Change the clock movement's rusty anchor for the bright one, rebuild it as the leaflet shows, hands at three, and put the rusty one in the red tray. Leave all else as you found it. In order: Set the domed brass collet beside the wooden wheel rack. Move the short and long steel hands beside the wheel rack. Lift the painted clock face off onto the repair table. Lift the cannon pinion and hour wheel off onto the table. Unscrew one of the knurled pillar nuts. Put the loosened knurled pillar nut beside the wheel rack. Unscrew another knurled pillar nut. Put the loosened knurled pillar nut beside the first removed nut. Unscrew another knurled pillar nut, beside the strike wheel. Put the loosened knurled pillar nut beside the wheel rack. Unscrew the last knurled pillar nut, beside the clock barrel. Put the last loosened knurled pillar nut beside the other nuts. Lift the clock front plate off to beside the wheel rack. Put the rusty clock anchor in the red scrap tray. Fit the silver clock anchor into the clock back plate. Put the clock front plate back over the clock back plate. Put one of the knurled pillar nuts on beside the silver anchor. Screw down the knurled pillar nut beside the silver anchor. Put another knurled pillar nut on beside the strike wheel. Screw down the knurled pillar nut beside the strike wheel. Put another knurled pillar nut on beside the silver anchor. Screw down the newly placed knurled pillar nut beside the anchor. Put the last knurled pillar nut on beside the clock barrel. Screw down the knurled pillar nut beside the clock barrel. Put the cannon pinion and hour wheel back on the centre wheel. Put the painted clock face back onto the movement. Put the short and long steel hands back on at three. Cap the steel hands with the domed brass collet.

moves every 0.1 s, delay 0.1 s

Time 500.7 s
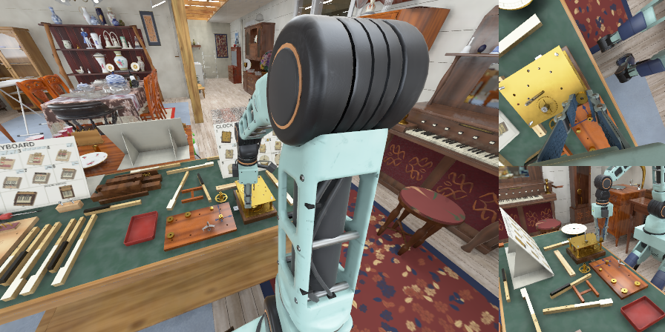C535 R498620364500600498513498401025e516508289

R500499500501461500500
R500499500501461500500
R500499500500461500500
R500499500500461500500
R500499500501462500500
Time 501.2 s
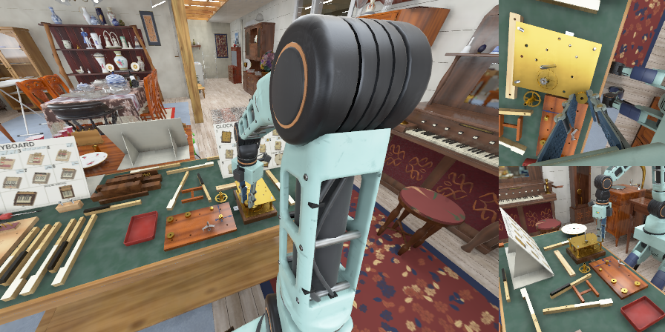C535 R497620363501600498577498436025e517508289

R500499500501461500500
R500499500500467500500
R500499500500482500500
hold
hold
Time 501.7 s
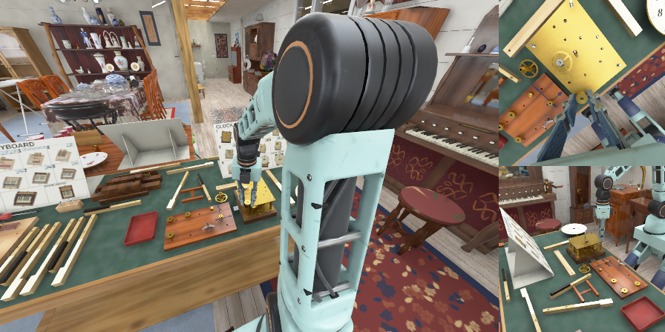C535 R497620363502600500599498484025e518508289

R500500500500500500500
hold
R500499500
hold
R500500500
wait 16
R500500500500500500514
hold
hold
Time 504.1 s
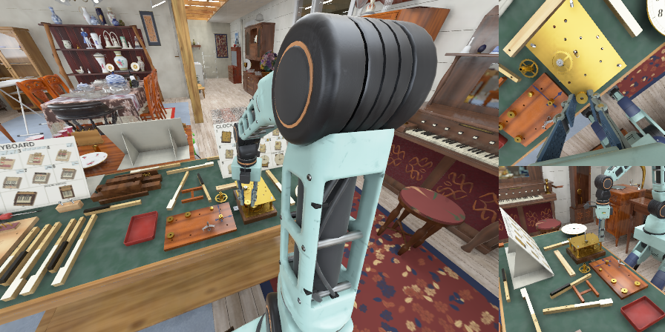C535 R497620363502600500599498484035e518508289

hold
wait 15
R500499500
hold
hold
hold
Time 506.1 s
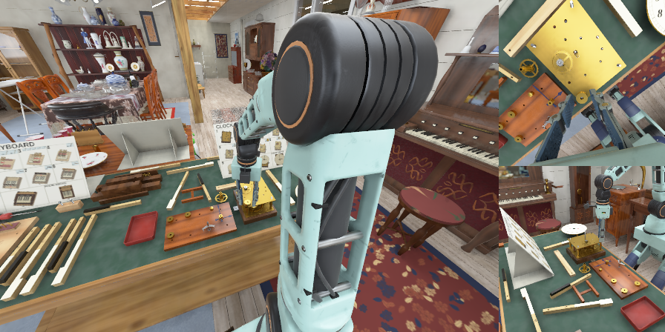C535 R497620363502600500599498484039e518508289

R500500500500507500500
R500500500500519500500
R500500500500528500500
R500500500500530500500
R500500500500530500500
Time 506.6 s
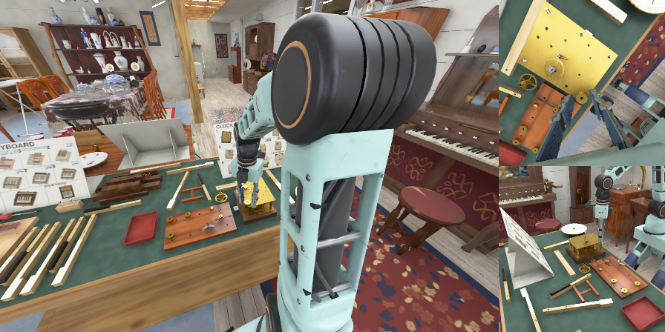C535 R497620363502600499591498460039e518508289

R500500500500530500500
R500500500500530500500
R500500500500530500500
R500500500499531501500
R499500500499530501500
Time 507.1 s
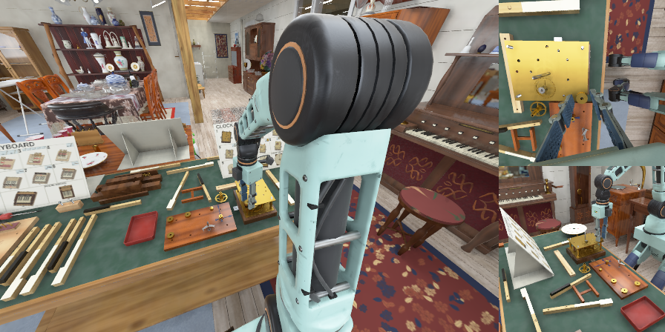C535 R498620363501600498550498413039e517508289

R500501500500530500500
R500501499500530499500
R500500499500530500500
R500500500500530500500
R500500500500531500500
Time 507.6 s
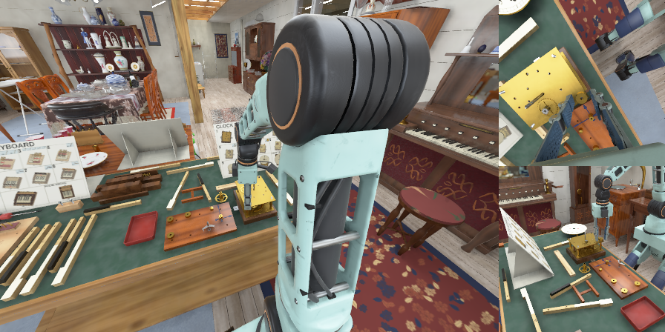C535 R498620363499600498494498400039e516508289

R500500501500530500500
R500499500500530500500
R500500500500530500500
R500500500500530501500
R500500501500530501500
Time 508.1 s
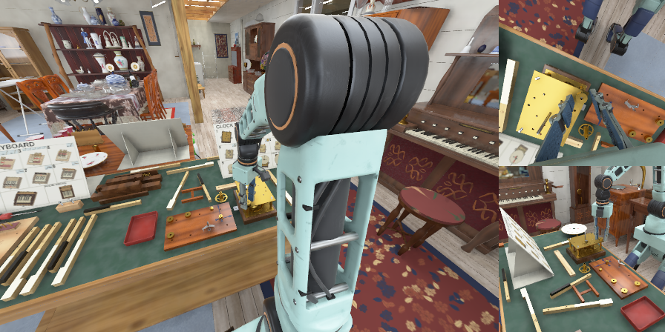C535 R498620363498600499439498420039e516508288

R500500500500530500500
R500500500499530500500
R500500500499530500500
R499500501500530500500
R500500500500530500500
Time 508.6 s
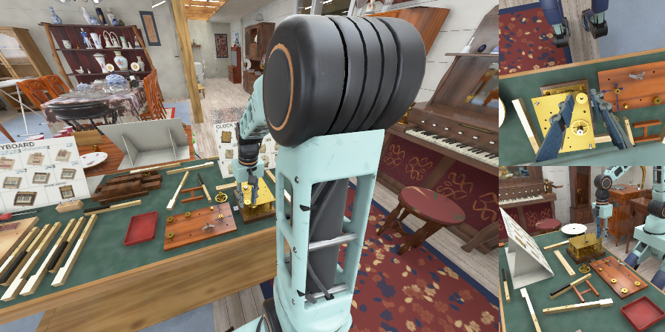C535 R499620363497600499406497466039e515508288

R500500500500530500500
R500500500500530500500
R500500500500524500500
hold
R500500500500502500500
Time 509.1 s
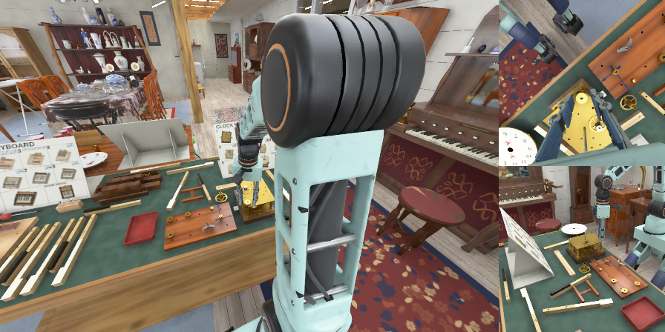C535 R499620363497600501401497516039e515508288

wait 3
R499500499
hold
R500500500
hold
hold
R500500500500500500461
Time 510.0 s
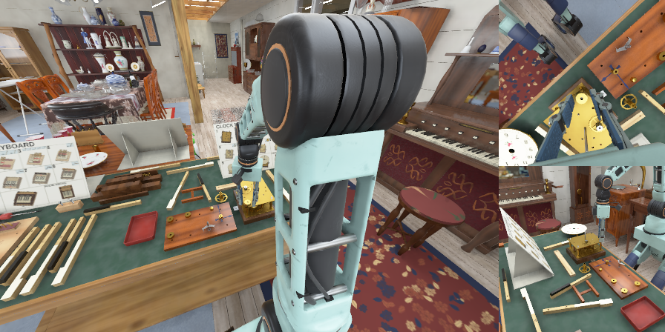C535 R499620363497600501401497516039e515508288

hold
hold
hold
hold
hold
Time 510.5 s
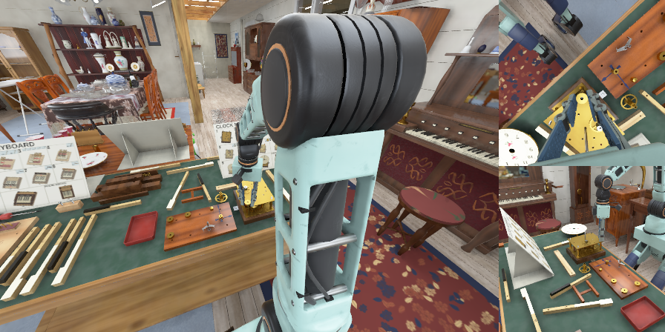C535 R499620363497600501401497516025e515508288

hold
hold
hold
hold
hold
hold
hold
hold
R500500500
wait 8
R500500500500491500500
R500500500500475500500
R500500500500465500500
R500500500500461500500
R500500500500461500500
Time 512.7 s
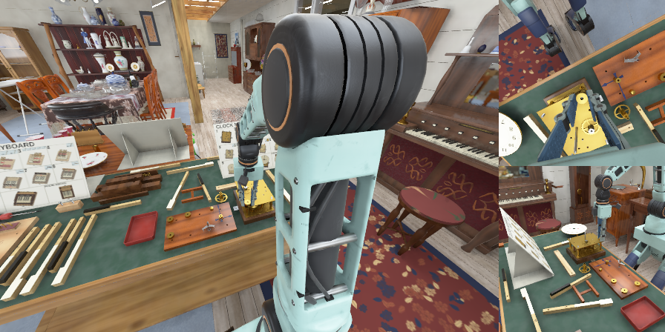C535 R499620363497600500401497484025e515508288

R500500500500461500500
R500500500500461500500
R500500500500461500500
R500500500501461500500
R500500500501460500500
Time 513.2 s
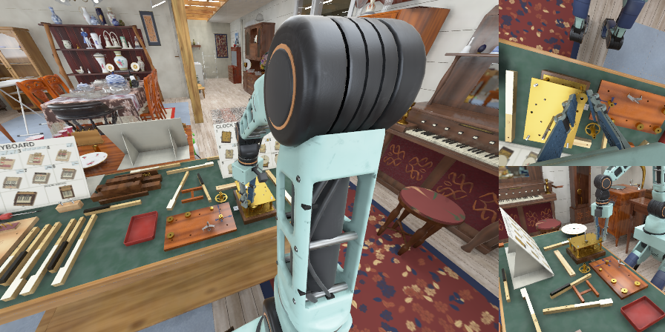C535 R498620363498600498438497421025e516508289

R500500500500461500500
R500500500500461500500
R500500500501461500500
R500500500501461500500
R500500500500461500500
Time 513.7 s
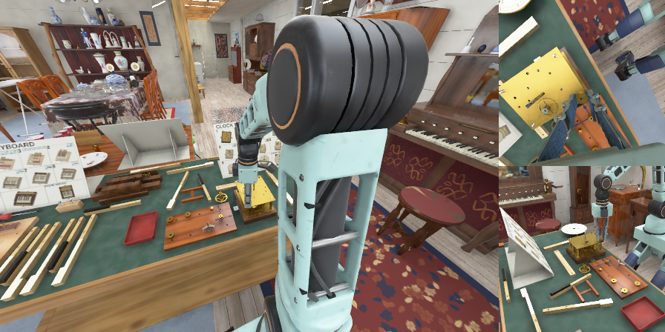C535 R498620364499600498508498400025e517508289

R500500500500461500500
R500500500501460500500
R500500500501461500500
R500499500501461500500
R500499500501461500500
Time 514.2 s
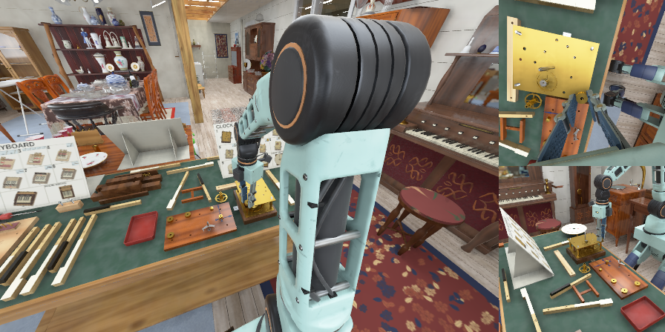C535 R497620363501600498574498433025e517508289

R500499500501461500500
R500499500500470500500
R500500500500486500500
R500500500500497500500
hold
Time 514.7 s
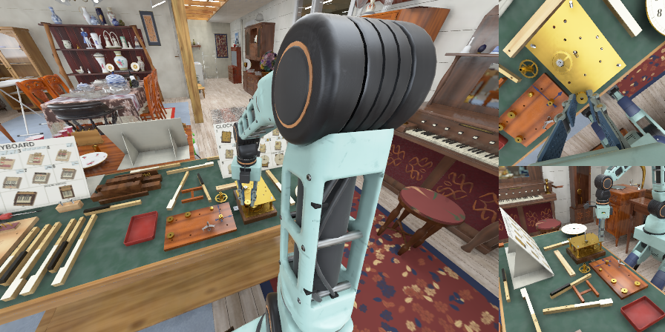C535 R497620363502600500599498484025e518508289

hold
hold
R500499500
hold
R500500500
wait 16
R500500500500500500515
R500500500500500500514
hold
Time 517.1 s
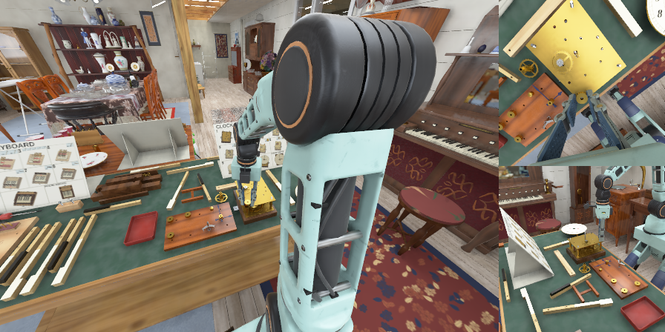C535 R497620363502600500599498484025e518508289

hold
hold
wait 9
R500500500500500500461
hold
hold
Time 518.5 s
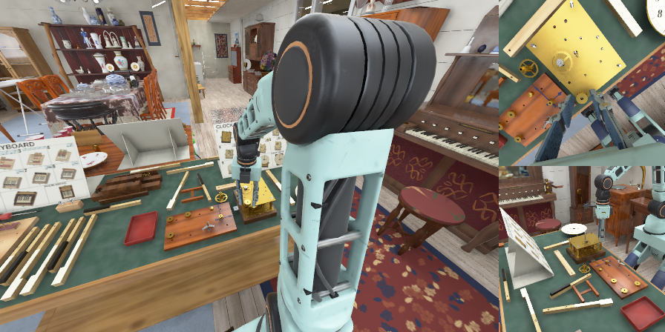C535 R497620363502600500599498484039e518508289

hold
hold
hold
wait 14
R500500500500500500514
hold
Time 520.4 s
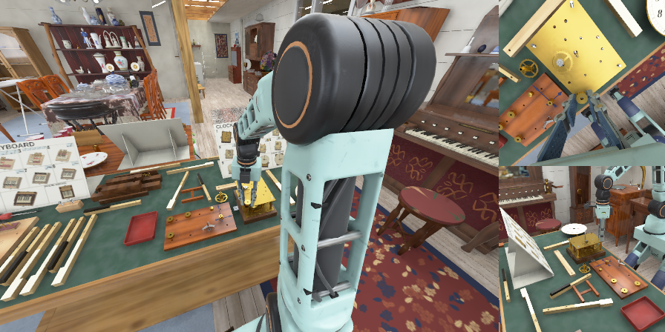C535 R497620363502600500599498484025e518508289

hold
hold
hold
hold
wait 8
R500500500500504500500
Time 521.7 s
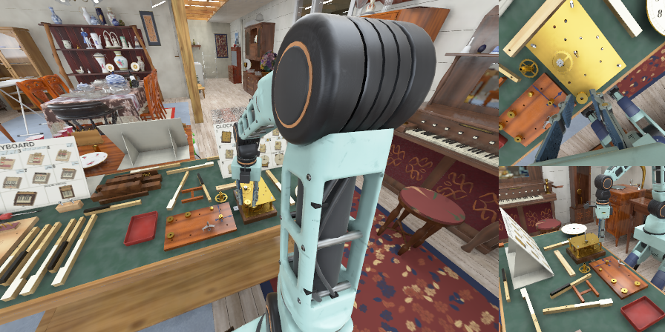C535 R497620363502600500599498484039e518508289

R500500500500515500500
R500500500500526500500
R500500500500530500500
R500500500500530500500
R500500500500530500500
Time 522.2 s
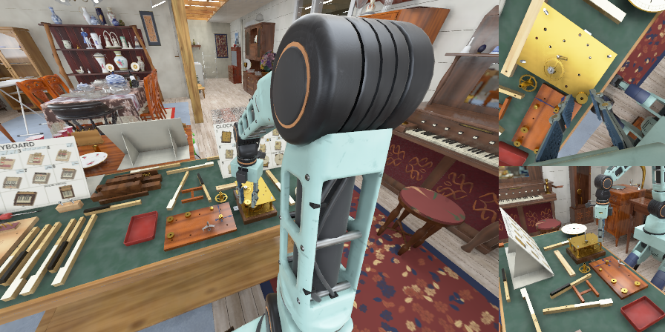C535 R497620363502600499588498453039e517508289

R499500500500531500500
R499500500501531500500
R500500500501530500500
R500500500500530500500
R500500500500530500500
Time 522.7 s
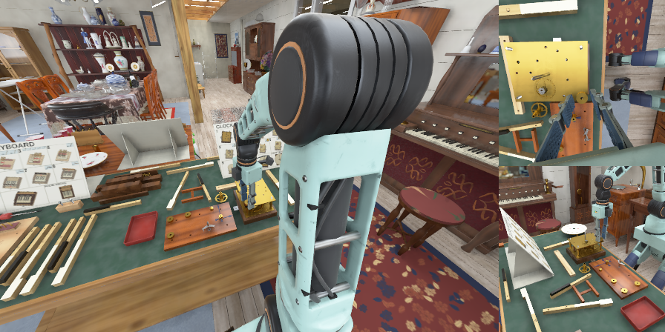C535 R497620363501600499552498415039e517508288

R500500500500530500500
R500500500500530500500
R500500500500530500500
R500500500500530500500
R500500500500530500500
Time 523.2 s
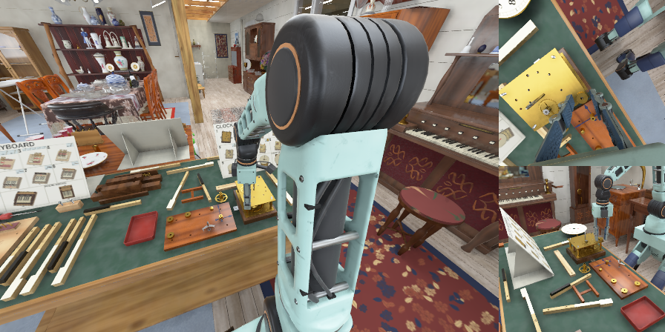C535 R498620364500600498491498400039e516508289

R500500500500530500500
R501500500500530500500
R501500500500531500500
R500500500500530500500
R499500499500529500500
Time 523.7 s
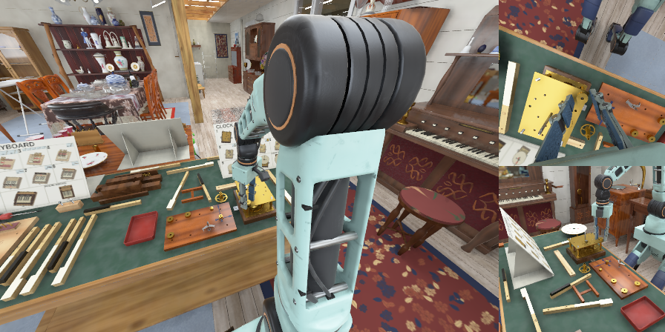C535 R499620364499600499437498422039e515508288

R500500500500530500500
R500500500501530500500
R499500500500531500500
R500500500500530500500
R500500501500530500500
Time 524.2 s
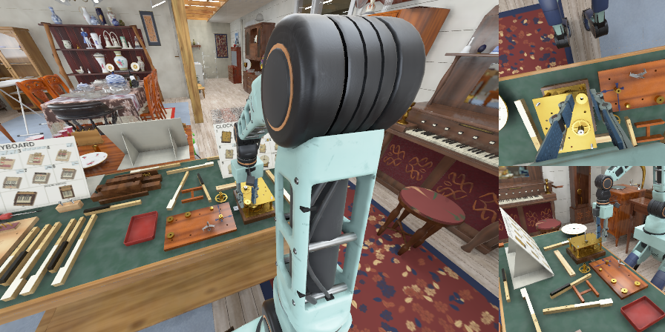C535 R499620363499600499405499469039e515508288

R500500500500530500500
R500500500500526500500
R500500500500515500500
hold
hold
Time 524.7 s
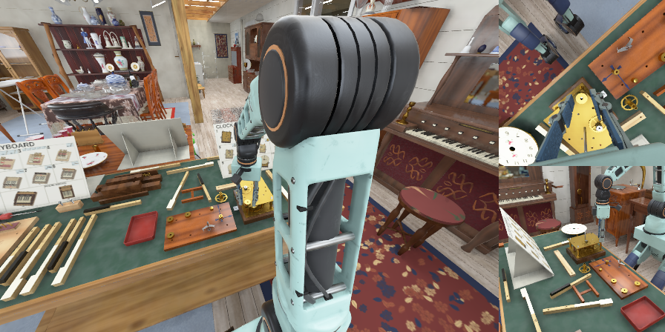C535 R499620363499600500401499516039e514508288

hold
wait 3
R500500500500500499461
hold
R500500500500500500500
hold
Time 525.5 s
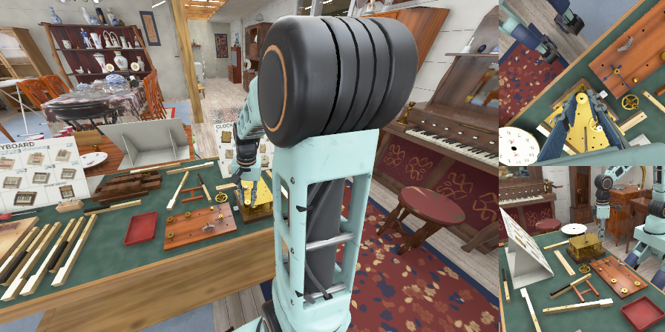C535 R499620363500600500401500516026e514508288

hold
hold
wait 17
R500500500500498500500
R500500500500492500500
R500500500500487500500
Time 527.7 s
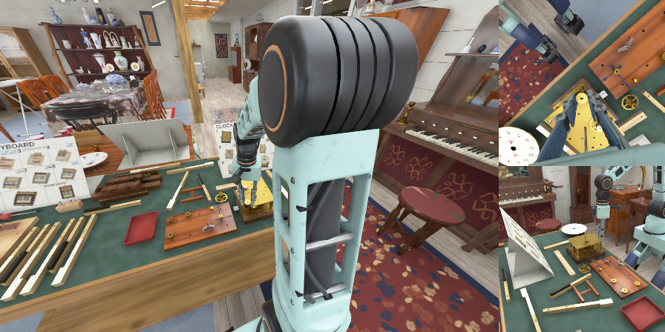C535 R499620363499600500401499515025e514508288

R500500500500485500500
R500500500500485500500
R500500500500485500500
R500500500500485500500
R500500500500485500500
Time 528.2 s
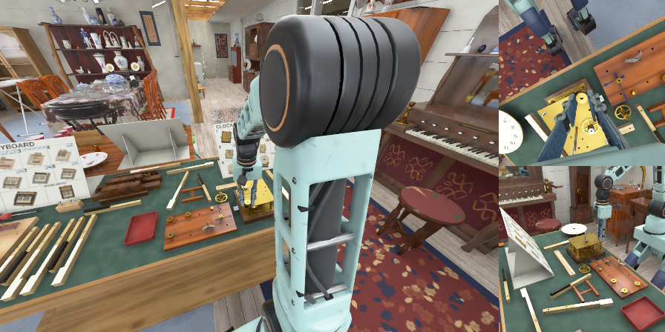C535 R499620363499600500401499488025e515508288

R500500500500485500500
R500500500500485500500
R500500500500485500500
R500500500499485500500
R500500500499485500500
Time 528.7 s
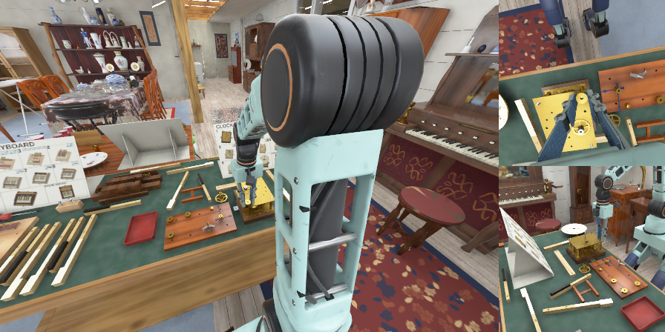C535 R499620363499600500408499460025e515508288

R500500500500485500500
R500500500500485500500
R500500500500485500500
R500500500500485500500
R500500500500485500500
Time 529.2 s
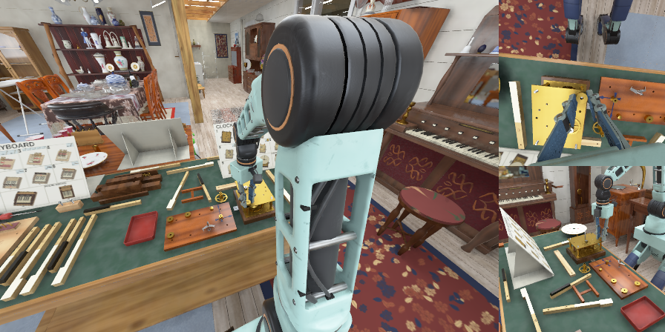C535 R498620363500600499424499435025e515508288

R500500500500486500500
hold
hold
R500500500500499500500
R500500500500489500500
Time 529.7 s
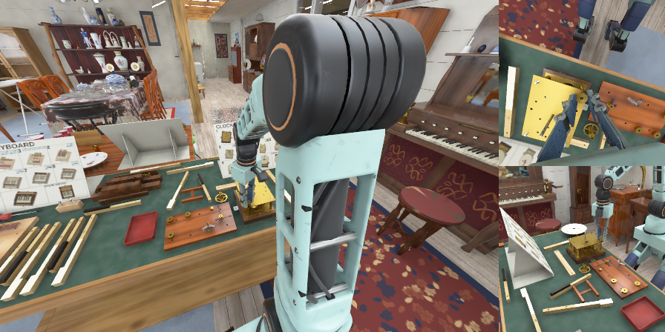C535 R498620363500600499437499423025e515508288

R500500500499474500500
R500500500499466500500
R500500500499464500500
R500500500499463501500
R500500500499463501500
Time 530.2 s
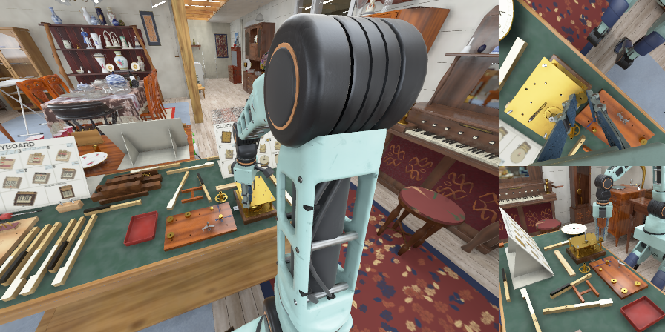C535 R498620364501600499478499402025e516508288

R500500500500464500500
R500500500500464500500
R500500500499463500500
R500500500500463500500
R500500500500463500500
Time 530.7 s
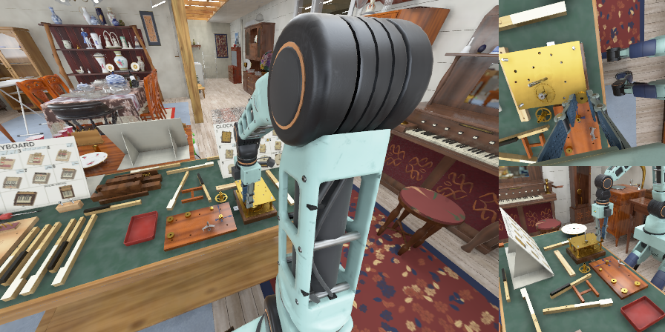C535 R497620363501600499546498411025e517508289

R500500500499464499500
R500500500500464500500
R501500500500464500500
R500500500500464500500
R500500500500475500500
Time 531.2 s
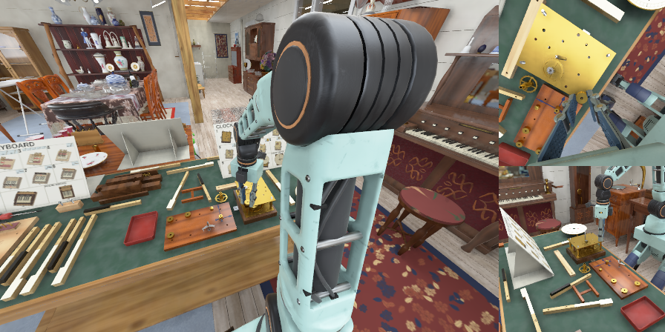C535 R497620363502600500593498462025e518508289

hold
R500500500500498500500
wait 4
R500499500
hold
R500500500
hold
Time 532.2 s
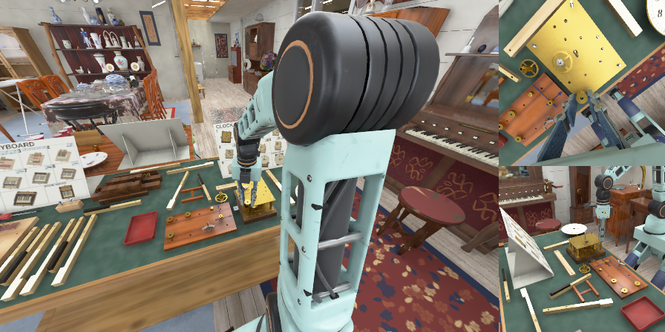C535 R497620363502600500599498484025e518508288

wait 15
R500500500500500500515
R500500500500500500514
hold
hold
hold
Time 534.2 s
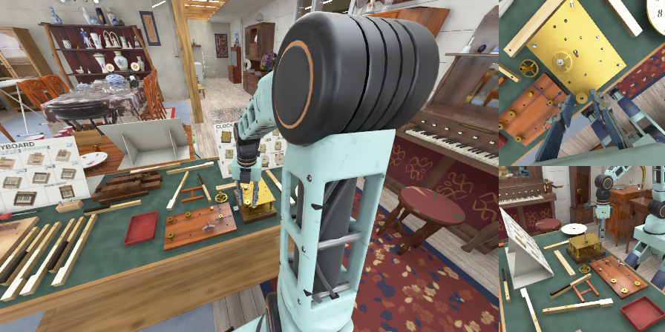C535 R497620363502600500599498484039e518508289

hold
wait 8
R500500500500503500500
R500500500500514500500
R500500500500525500500
R500500500500529500500
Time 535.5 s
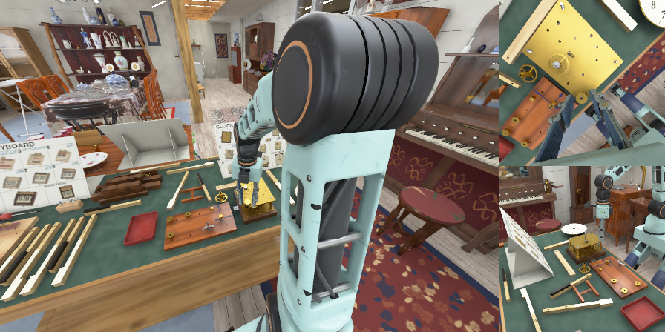C535 R497620363502600500595498470039e518508289

R500500500500530500500
R500500500500530500500
R499500500501531500500
R500500501501530500500
R500500501500530500500
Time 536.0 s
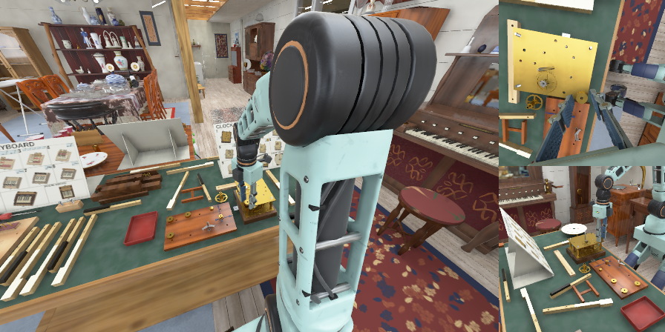C535 R497620363502600500563499422039e517508288

R500500500500531500500
R500500500500530500500
R500500500500530500500
R500500500500530500500
R500500499500530500500
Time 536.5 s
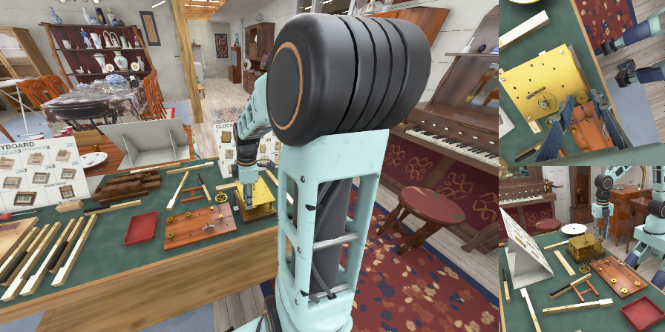C535 R498620364501600499516499401039e516508288

R500500499500530500500
R500500500500530500500
R501500500500530500500
R501500500500531500500
R500500500500530500500
